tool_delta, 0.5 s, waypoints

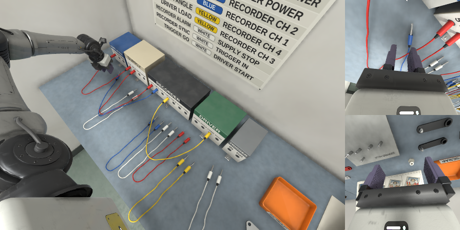R 437 553 -280, 0 100 0, -64 0 76, 94. L -348 609 605, 7 98 20, 95 0 -31, 29. Base. Head 50 62. Camera 1511, 0 88 47, 100 0 0

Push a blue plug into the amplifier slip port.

L498488520504500485496 B500500500
